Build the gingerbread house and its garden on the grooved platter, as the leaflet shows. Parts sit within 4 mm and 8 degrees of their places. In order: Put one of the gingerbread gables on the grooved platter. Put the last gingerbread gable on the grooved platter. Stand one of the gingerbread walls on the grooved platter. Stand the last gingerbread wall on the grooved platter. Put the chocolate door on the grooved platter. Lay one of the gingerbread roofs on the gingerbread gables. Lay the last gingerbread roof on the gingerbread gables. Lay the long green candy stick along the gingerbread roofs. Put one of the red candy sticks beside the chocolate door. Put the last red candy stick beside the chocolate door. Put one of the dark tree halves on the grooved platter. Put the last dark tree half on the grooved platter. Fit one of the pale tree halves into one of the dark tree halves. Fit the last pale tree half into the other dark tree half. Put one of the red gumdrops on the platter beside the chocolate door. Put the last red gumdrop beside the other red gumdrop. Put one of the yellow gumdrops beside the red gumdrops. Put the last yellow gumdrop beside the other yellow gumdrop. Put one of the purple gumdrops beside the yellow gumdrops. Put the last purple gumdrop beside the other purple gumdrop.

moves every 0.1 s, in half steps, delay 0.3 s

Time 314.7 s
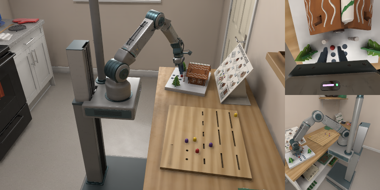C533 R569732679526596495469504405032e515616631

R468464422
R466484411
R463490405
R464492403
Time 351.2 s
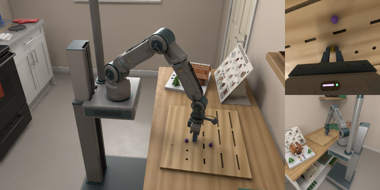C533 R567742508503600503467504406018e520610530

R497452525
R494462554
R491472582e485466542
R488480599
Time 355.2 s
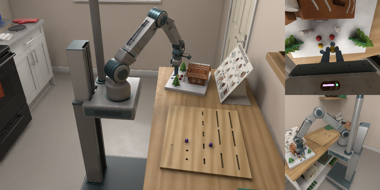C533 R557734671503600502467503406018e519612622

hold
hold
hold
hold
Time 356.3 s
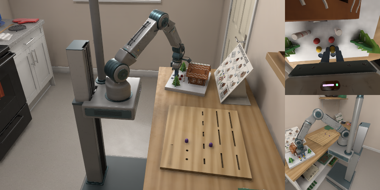C533 R557739671503600503467504406018e521615623

R500502500
R500504500
R500504500
R500504500
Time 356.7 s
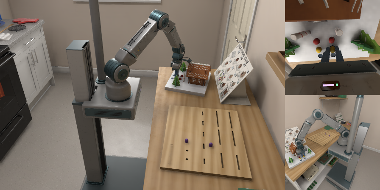C533 R557739671503600503467503406018e521615623

hold
R500504500
hold
R500504500
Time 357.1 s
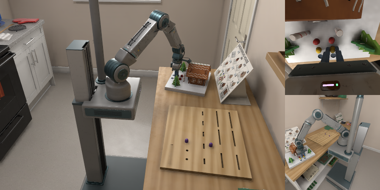C533 R557740671503600503467504406018e521616624

hold
R501502499
hold
hold
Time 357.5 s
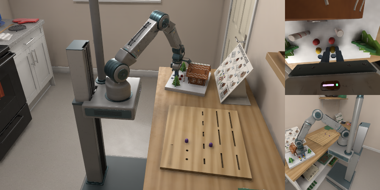C533 R558741671503600503467504406018e521616624

hold
R499500499500500500514
hold
hold
R500500500
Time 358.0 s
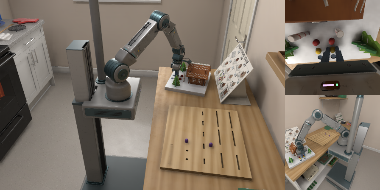C533 R558741671503600503467504406018e521616624

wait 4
R499492499500500500506
R499480499
R500466500
R501454501
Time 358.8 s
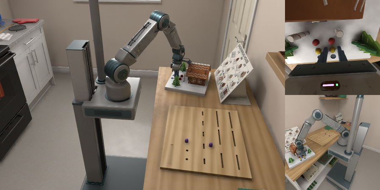C533 R558741671503600503467504406032e521616624

R500440500
R496428499
R492420489
R486420474
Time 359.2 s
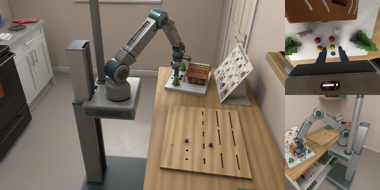C533 R558735671503600503467504406038e519613622

R478440449
R468464425
R463482408e471452439
R463490399
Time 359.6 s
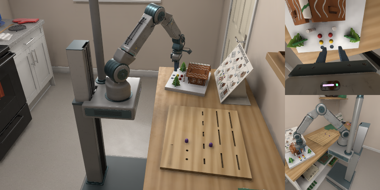C533 R556719669504600503467504406038e514603616

R476496398
R491502399
R507506401
R517508397
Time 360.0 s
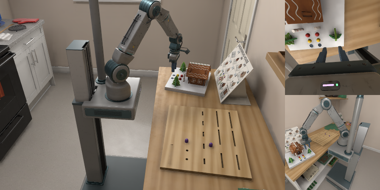C533 R549714651504600503467504406038e507593604

R524510396
R525512394
R528516394
R529516393
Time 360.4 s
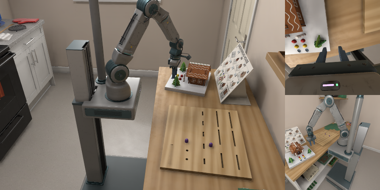C533 R550715630504600503467504406038e505588594

R527514393
R524510393
R524506396
R525506400
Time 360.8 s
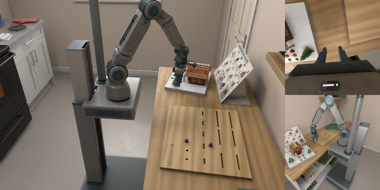C533 R556718608503600503467504406038e508588584

R527506398
R527508396
R527510393
R529512393
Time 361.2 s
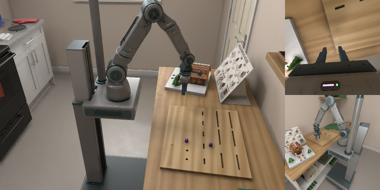C533 R561720586503600503467504406038e510589574

R529512393
R528510391
R525508391e512522438
R525508394
